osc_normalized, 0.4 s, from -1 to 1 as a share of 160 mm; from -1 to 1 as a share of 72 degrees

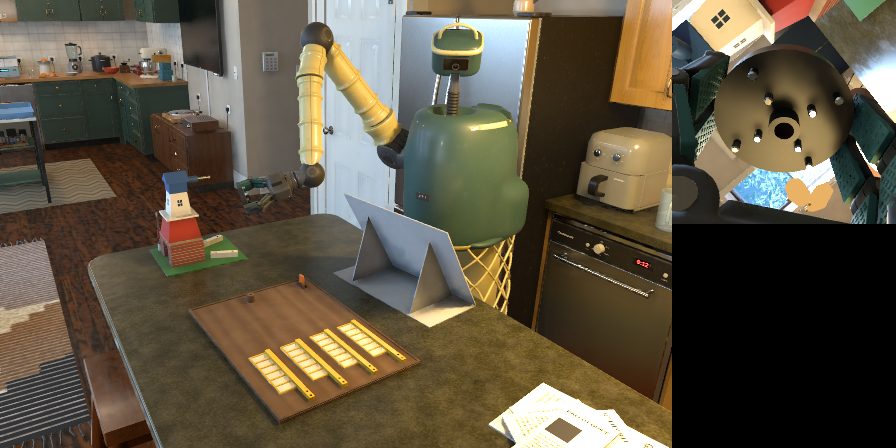R 742 -315 223, 82 -50 -28, 29 78 -56, 81. Base. Camera 1785 1093 797, -67 -65 -36, -69 72 0

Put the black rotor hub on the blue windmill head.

[-0.107, -0.593, 0.211, -0.064, -0.165, 0.176, -0.26, 0.000, 0.000, 0.000]
